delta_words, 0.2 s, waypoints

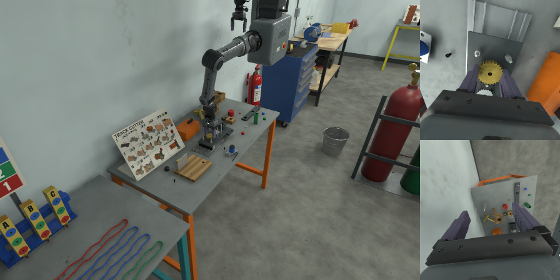R 216 485 2211, 0 100 0, 84 0 -55, 94. L -11 1002 1503, 0 100 0, -84 0 54, 49. Base. Camera 1079, -1 57 82, 100 1 0

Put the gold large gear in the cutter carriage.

R right 0 tipaway 0 L down 5 tipaway 0 close 10 B500500500
